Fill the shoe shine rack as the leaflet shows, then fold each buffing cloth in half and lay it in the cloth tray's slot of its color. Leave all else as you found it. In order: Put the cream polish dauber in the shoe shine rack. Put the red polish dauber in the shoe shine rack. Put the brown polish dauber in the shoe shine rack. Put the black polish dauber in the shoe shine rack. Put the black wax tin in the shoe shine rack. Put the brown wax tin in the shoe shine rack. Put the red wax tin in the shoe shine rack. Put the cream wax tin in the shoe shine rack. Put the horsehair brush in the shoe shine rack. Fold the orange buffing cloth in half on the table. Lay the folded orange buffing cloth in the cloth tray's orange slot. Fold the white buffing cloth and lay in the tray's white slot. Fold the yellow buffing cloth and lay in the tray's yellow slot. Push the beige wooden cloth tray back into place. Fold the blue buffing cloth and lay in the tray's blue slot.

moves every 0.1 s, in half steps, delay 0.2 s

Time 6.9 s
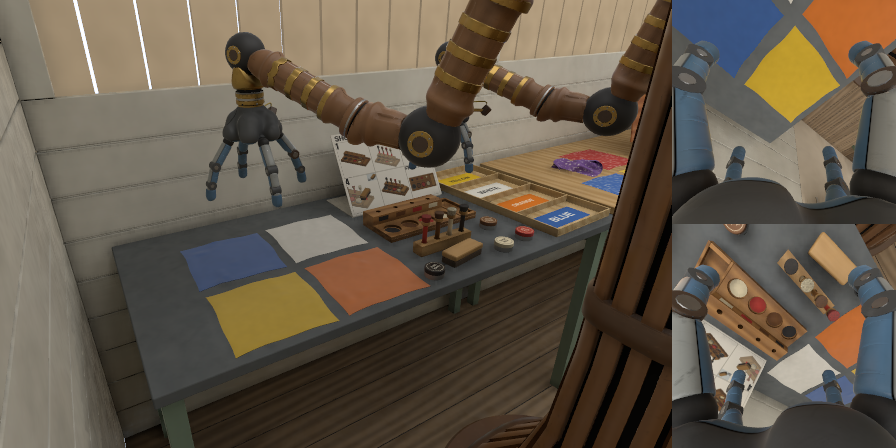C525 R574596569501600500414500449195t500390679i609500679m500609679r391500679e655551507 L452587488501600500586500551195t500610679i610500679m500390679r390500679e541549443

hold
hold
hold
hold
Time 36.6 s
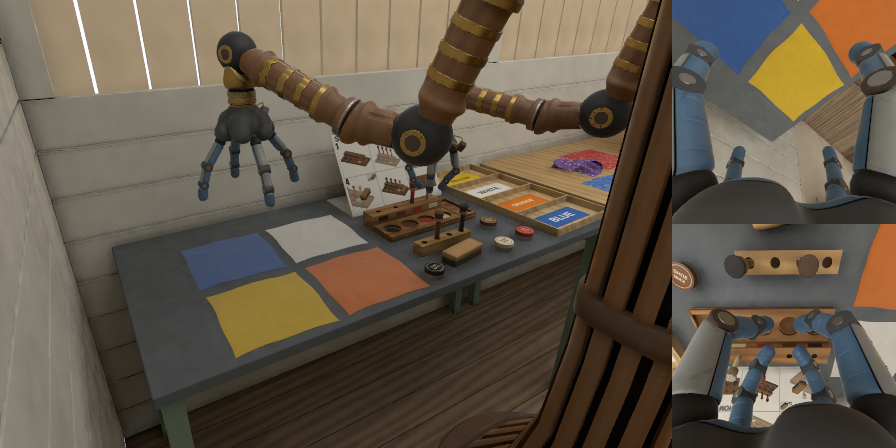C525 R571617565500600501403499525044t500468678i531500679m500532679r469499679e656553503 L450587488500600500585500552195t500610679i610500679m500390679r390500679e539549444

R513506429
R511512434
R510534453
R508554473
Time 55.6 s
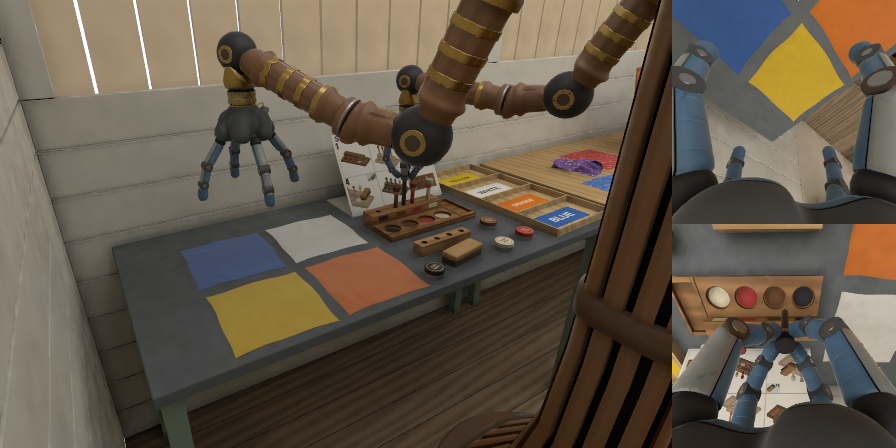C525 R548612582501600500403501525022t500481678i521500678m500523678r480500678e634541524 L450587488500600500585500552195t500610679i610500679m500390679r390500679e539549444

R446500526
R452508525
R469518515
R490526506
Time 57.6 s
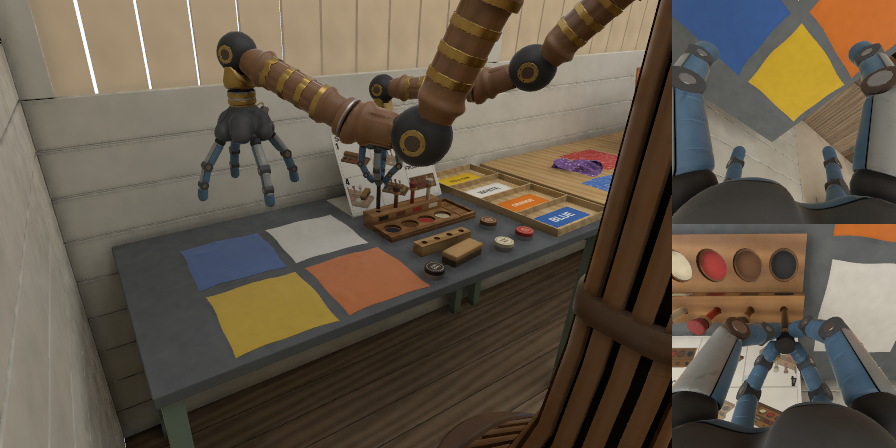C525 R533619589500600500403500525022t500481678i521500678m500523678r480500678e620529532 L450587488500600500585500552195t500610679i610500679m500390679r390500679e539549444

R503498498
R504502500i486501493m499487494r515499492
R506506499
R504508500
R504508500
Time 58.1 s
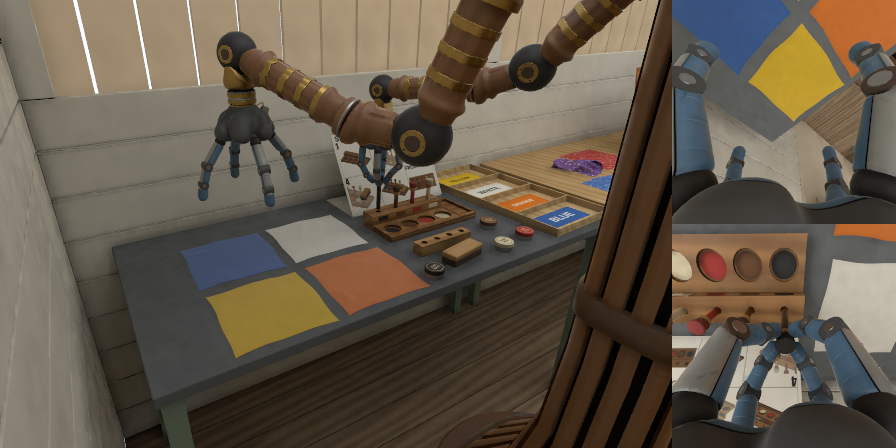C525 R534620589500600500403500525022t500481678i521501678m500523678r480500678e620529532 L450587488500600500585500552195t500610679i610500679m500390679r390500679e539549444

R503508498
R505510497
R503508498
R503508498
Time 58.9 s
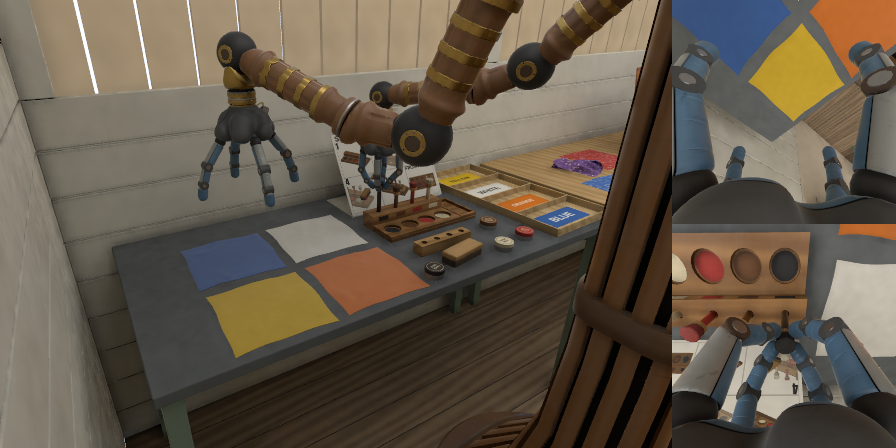C525 R534624589500600500403500525022t500481678i521501678m500523678r480500678e619528533 L450587488500600500585500552195t500610679i610500679m500390679r390500679e539549444

R503508498
R503510498
R503508498
R502508499t500508496i486500493m501487494r515500492
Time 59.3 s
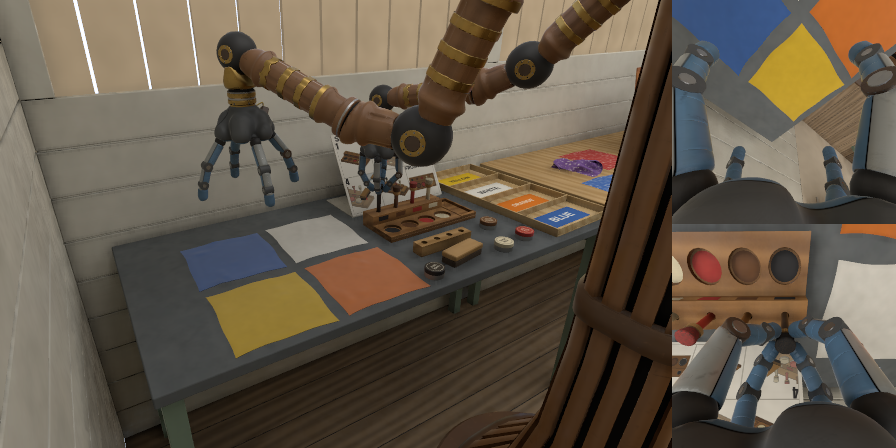C525 R534627589500600500403500525022t500481678i521501678m500523678r480500678e618527533 L450587488500600500585500552195t500610679i610500679m500390679r390500679e539549444

R502508499
R503508498
R503510498
R506510499
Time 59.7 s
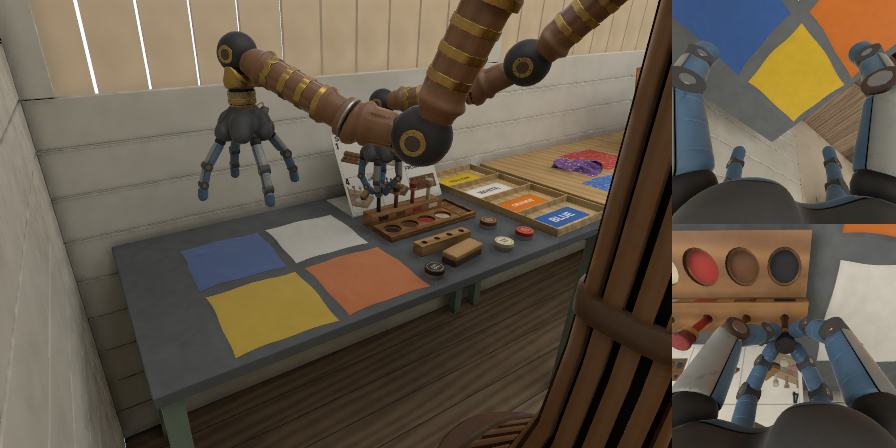C525 R533630589500600500403500525022t500481678i521500678m500523678r480500678e617526533 L450587488500600500585500552195t500610679i610500679m500390679r390500679e539549444

R506508499
R506508499
R505496497
R505496497
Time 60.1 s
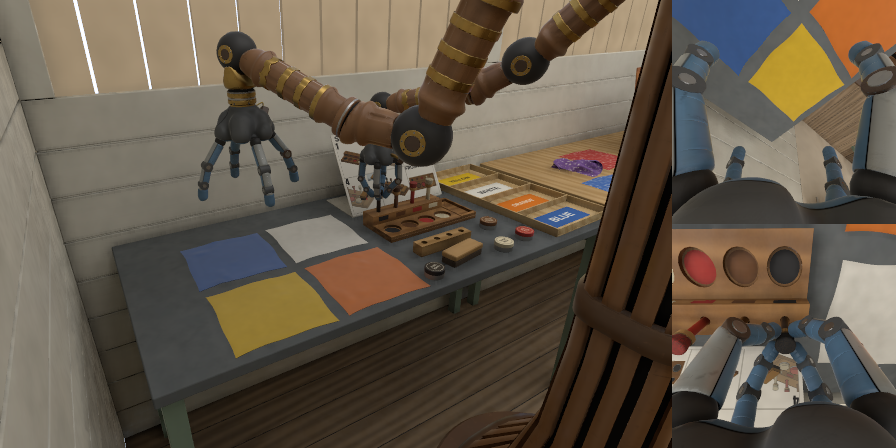C525 R534632589500600500403500525022t500481678i521500678m500523678r480500678e616525534 L450587488500600500585500552195t500610679i610500679m500390679r390500679e539549444

hold
hold
hold
hold
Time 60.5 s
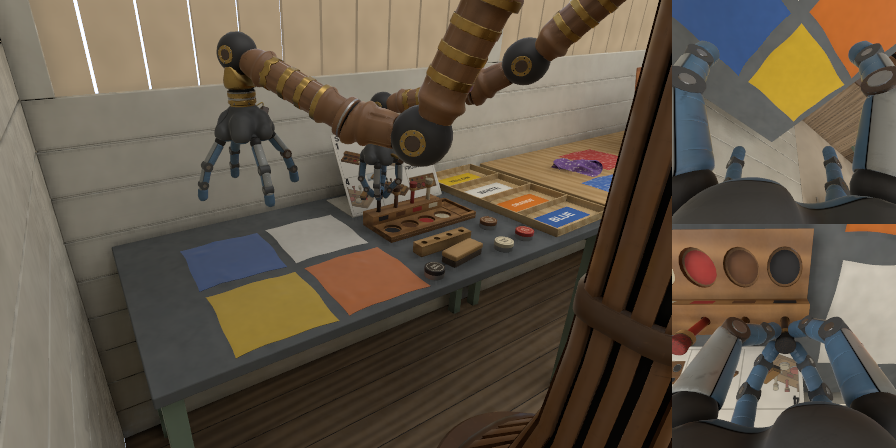C525 R534631589500600500403500525022t500481678i521500678m500523678r480500678e616526534 L450587488500600500585500552195t500610679i610500679m500390679r390500679e539549444

Rt500506497i491500495m500492496r510500495
Rt500501499i498500499m500498499r502500499
Rt500499500i501500500m500501500r499500500
Rt500499500i501500500m500501500r499500500
Rt500498500i502500500m500502500r498500500
Rt500498500i502500500m500502500r498500500
Rt500492500i507500500m500507500r493500500
Rt500487500i512500500m500512500r488500500
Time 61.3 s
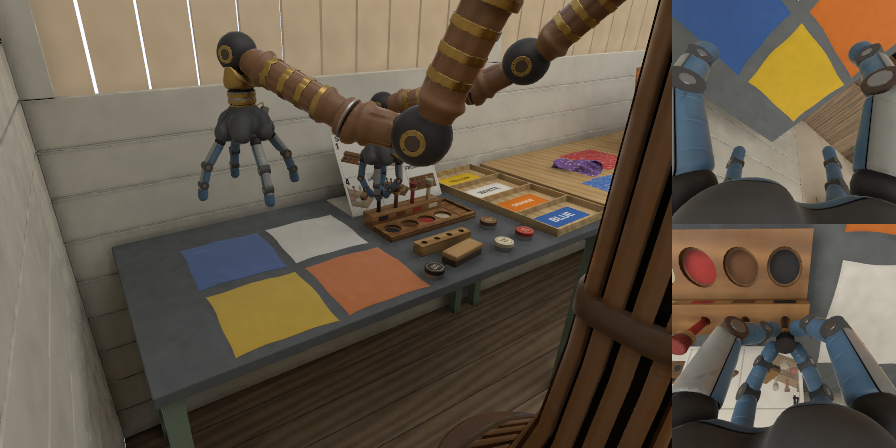C525 R534631589500600500403500525027t500478679i524500679m500525679r477500679e616526534 L450587488500600500585500552195t500610679i610500679m500390679r390500679e539549444

Rt500483500i516500500m500516500r484500500
Rt500484500i516500500m500517500r483500500
Rm500510500
Rm500504500
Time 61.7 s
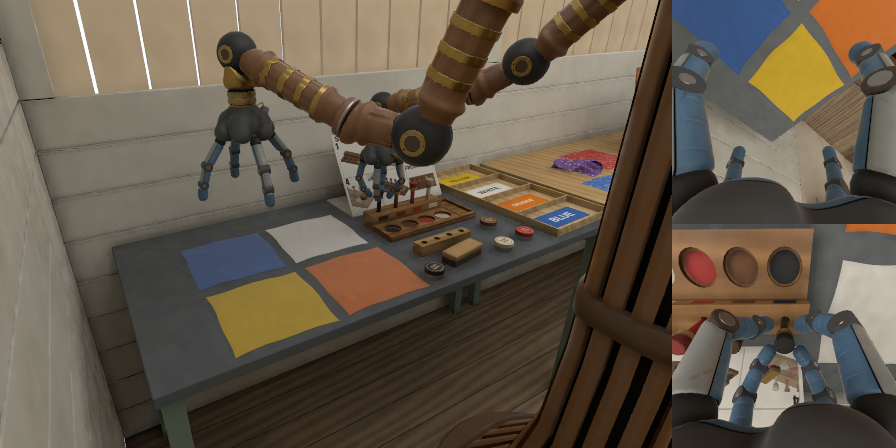C525 R534631589500600500403500525061t500460679i539500679m500541678r462500679e616526534 L450587488500600500585500552195t500610679i610500679m500390679r390500679e539549444

hold
hold
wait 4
R503488498
R503474498
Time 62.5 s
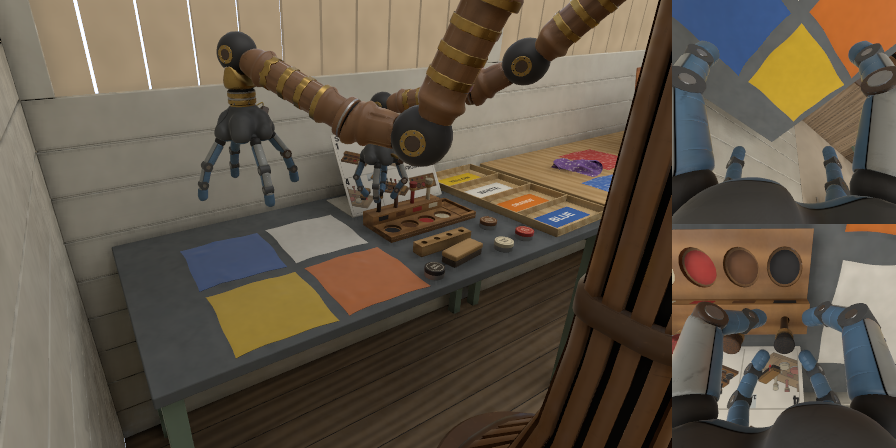C525 R534631589500600500403500525070t500456679i545500679m500545678r455500679e616526534 L450587488500600500585500552195t500610679i610500679m500390679r390500679e539549444

R503456498
R505444493
R512450473
R519464453
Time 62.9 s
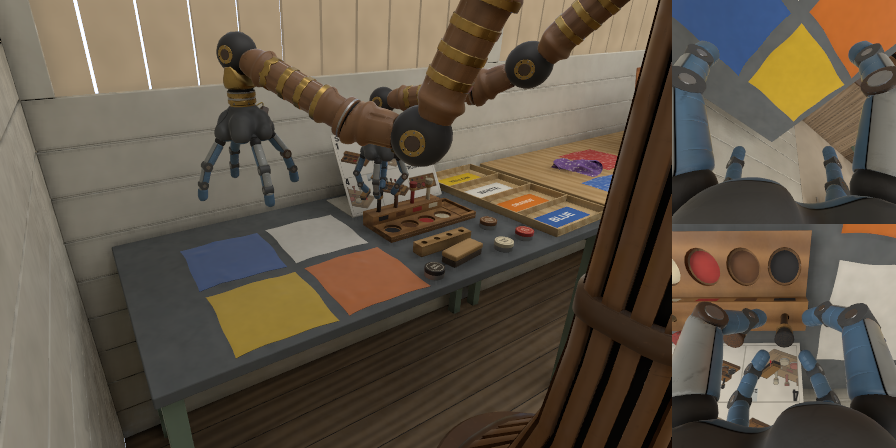C525 R534624589499600501403499525070t500456679i545500679m500545678r455500679e620530532 L450587488500600500585500552195t500610679i610500679m500390679r390500679e539549444

R525486438
R528504432
R529514429
R532514430
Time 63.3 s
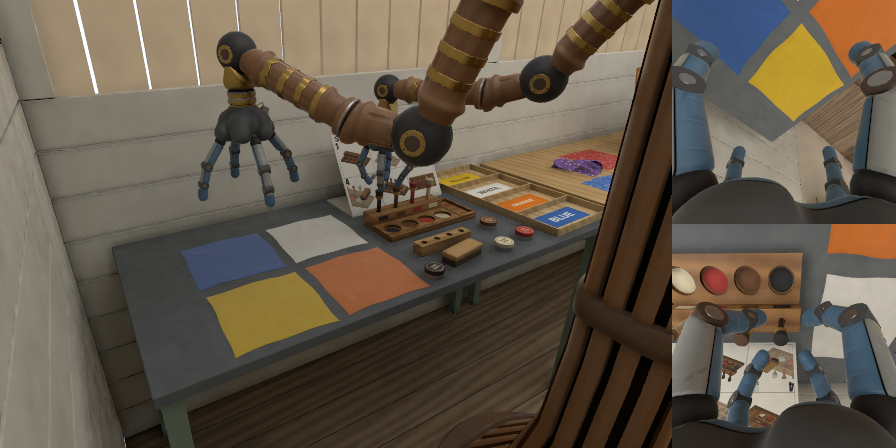C525 R538619578499600501403499525070t500456679i545500679m500545678r455500679e629539523 L450587488500600500585500552195t500610679i610500679m500390679r390500679e539549444

R532514430
R531512428
R529514429
R530514431
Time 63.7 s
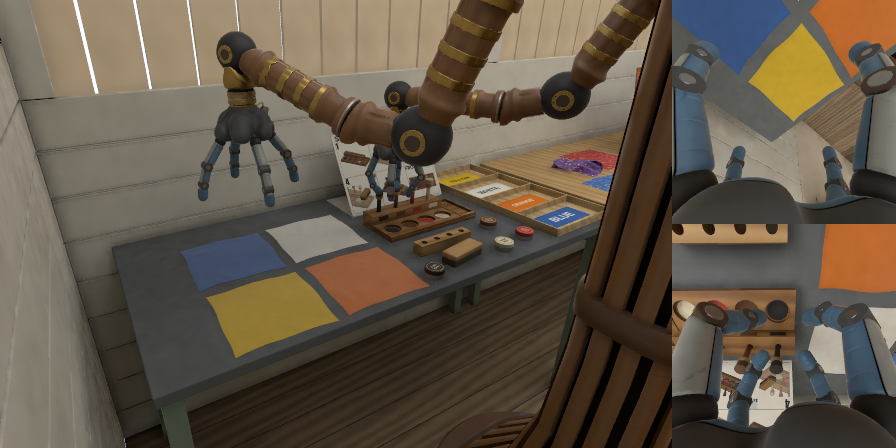C525 R544622563499600501403499525070t500456679i545500679m500545678r455500679e638546513 L450587488500600500585500552195t500610679i610500679m500390679r390500679e539549444

R532514430
R532514430
R530514431
R529512429
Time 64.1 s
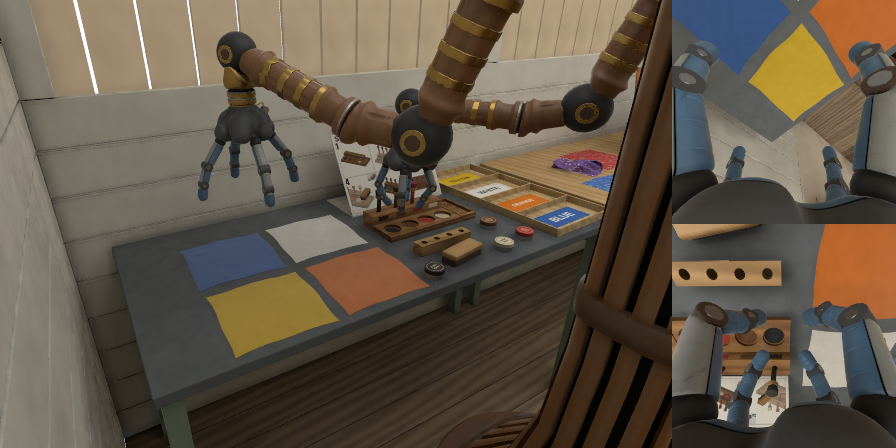C525 R550625547499600501403499525070t500456679i545500679m500545678r455500679e647551504 L450587488500600500585500552195t500610679i610500679m500390679r390500679e539549444

R529510429
R531510428
R530512426
R529512429
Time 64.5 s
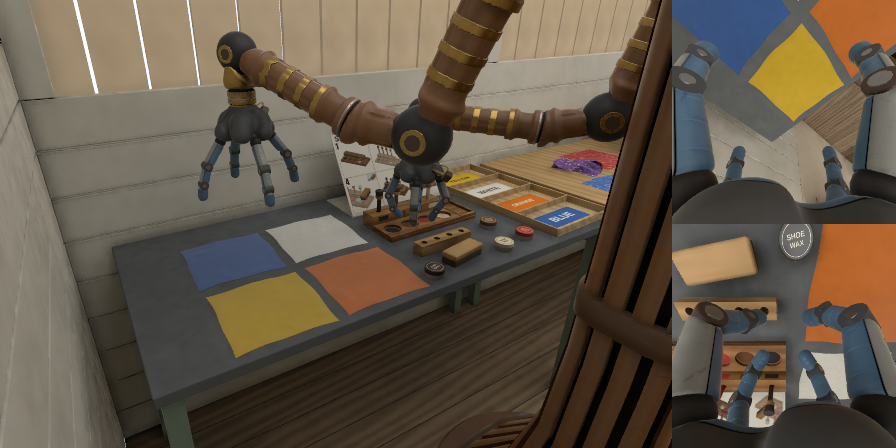C525 R556628532500600501403499525070t500456679i545500679m500545678r455500679e656554496 L450587488500600500585500552195t500610679i610500679m500390679r390500679e539549444

R528514432
R529518433
R525534442
R520550454
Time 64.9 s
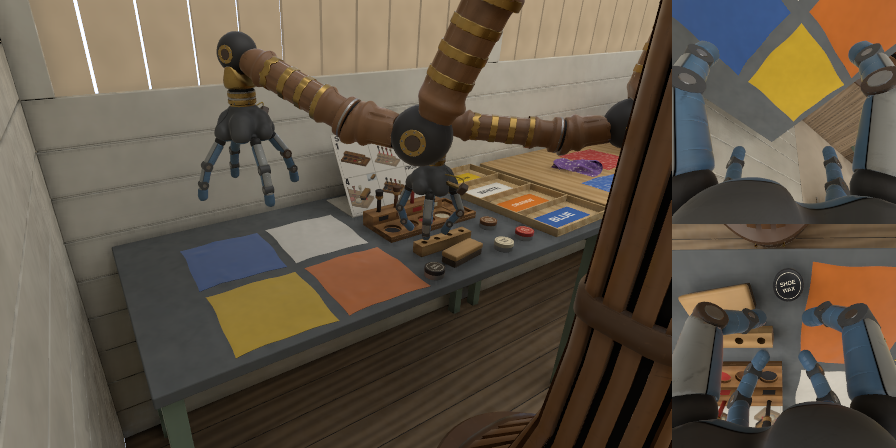C525 R562631516500600501403499525070t500456679i545500679m500545678r455500679e664555489 L450587488500600500585500552195t500610679i610500679m500390679r390500679e539549444

R513564474
R505572493
R500564500
R503550501
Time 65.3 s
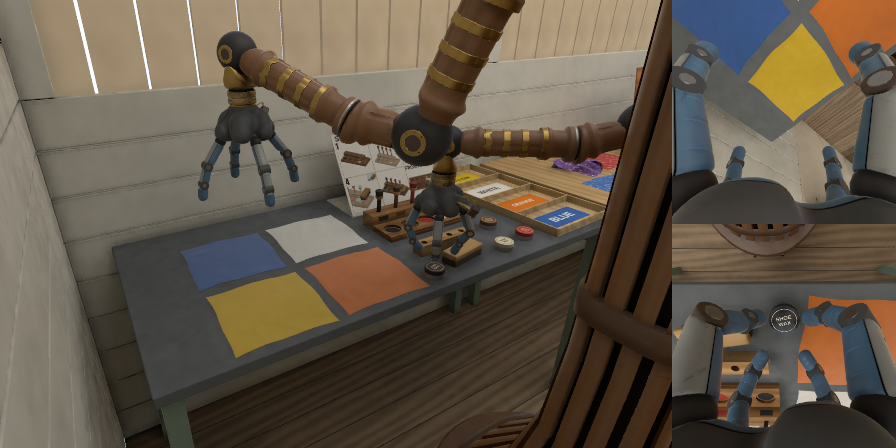C525 R565645508500600501403500525070t500456679i545500679m500545678r455500679e666555488 L450587488500600500585500552195t500610679i610500679m500390679r390500679e539549444

R503532501
R503516501
R502506499
hold
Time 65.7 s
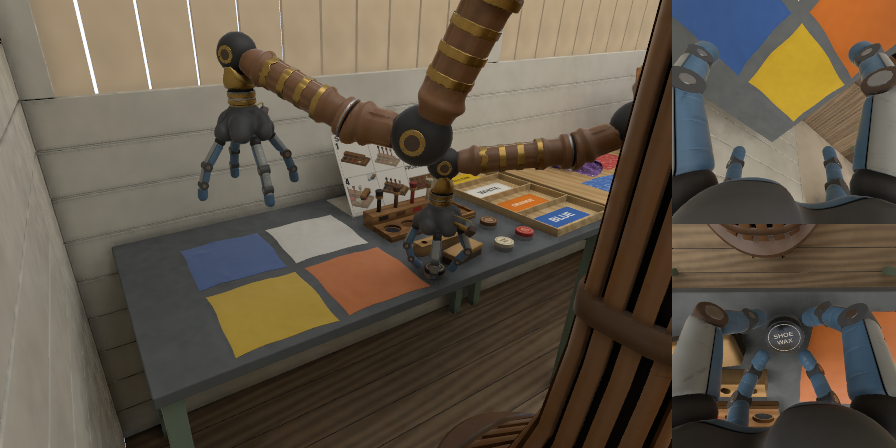C525 R565654508500600500403500525070t500456679i545500679m500545678r455500679e664555489 L450587488500600500585500552195t500610679i610500679m500390679r390500679e539549444

hold
hold
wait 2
R503500501
hold
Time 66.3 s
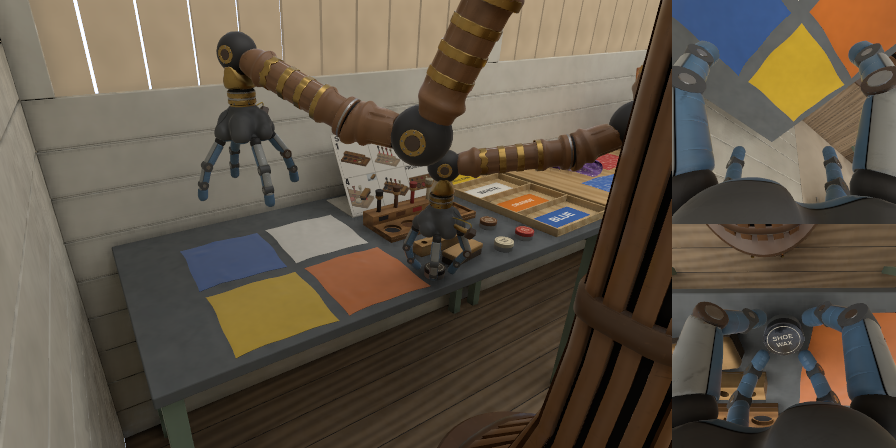C525 R565654508500600500403500525070t500456679i545500679m500545678r455500679e664555489 L450587488500600500585500552195t500610679i610500679m500390679r390500679e539549444

hold
R500498500
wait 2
R505500497
R505502497
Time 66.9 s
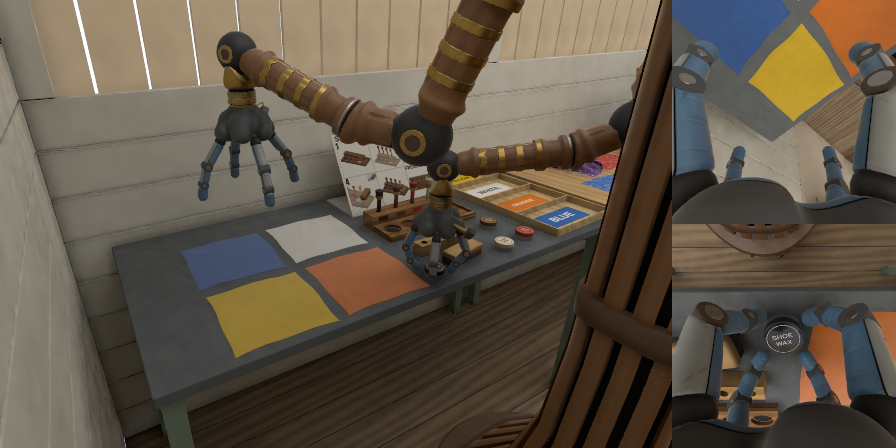C525 R565654508500600500403500525070t500456679i545500679m500545678r455500679e664555489 L450587488500600500585500552195t500610679i610500679m500390679r390500679e539549444

hold
R502500499
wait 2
Rt500503500i498500500m500498500r502500500
Rt500505500i495500500m500496500r505500500
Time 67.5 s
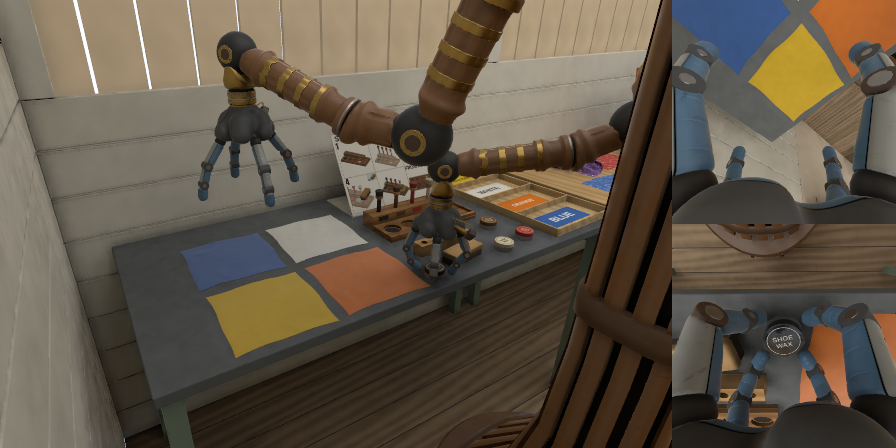C525 R565654508500600500403500525069t500456679i545500679m500545678r455500679e664555489 L450587488500600500585500552195t500610679i610500679m500390679r390500679e539549444

hold
Rt500505500i495500500m500496500r505500500
Rt500505500i495500500m500496500r505500500
Rt500505500i495500500m500496500r505500500
Rt500499500i495500500m500496500r505500500
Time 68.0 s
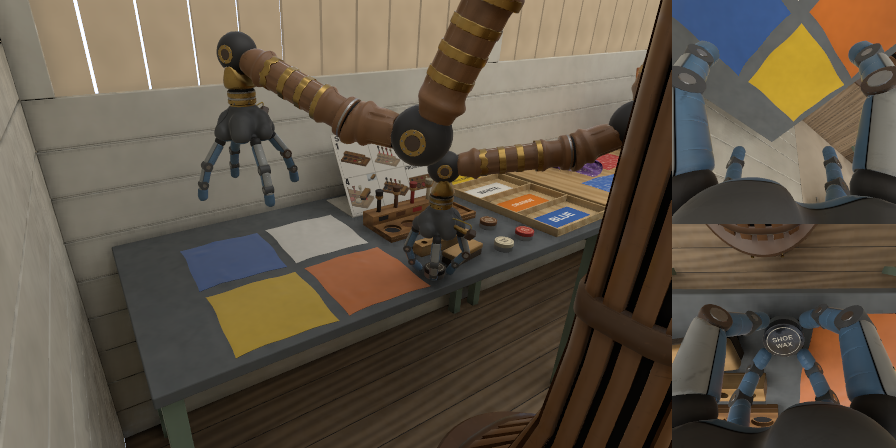C525 R565654508500600500403500525059t500462679i540500679m500541678r461500679e664555489 L450587488500600500585500552195t500610679i610500679m500390679r390500679e539549444

Rt500498500i495500500m500496500r505500500
Ri500499500m500496500r501500500
Rt500501500i498500499m500499500r502500499
Rt500506498i492500497m500494498r508500497
Rt500509496i486500494m500489495r513500494
